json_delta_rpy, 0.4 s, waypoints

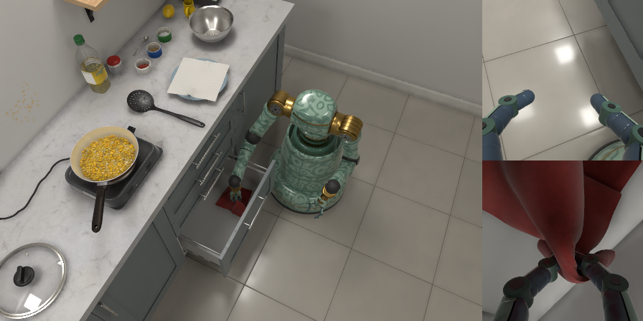R 437 -254 277, 14 5 -99, -56 83 -3, 0, tips 0 -3 98, 0 8 98. L 417 151 465, 60 -25 -76, -39 -92 0, 40, tips 0 25 97, 0 -25 97. Camera 1258 266 2193, -47 -27 -84, -45 89 -3

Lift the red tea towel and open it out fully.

{"right": {"position": {"x": 15.1, "y": -3.1, "z": 42.0}, "rotation": {"roll": 2.8, "pitch": -1.5, "yaw": -28.5}, "thumb": {"thumb_x": 0.0, "thumb_y": 26.4, "thumb_z": -19.7}, "index": {"index_x": 0.0, "index_y": -33.8, "index_z": -27.1}}, "left": {"position": {"x": -0.1, "y": 0.1, "z": -0.1}, "thumb": {"thumb_x": 0.0, "thumb_y": 0.1, "thumb_z": 0.0}, "index": {"index_x": 0.0, "index_y": -0.1, "index_z": -0.1}}}
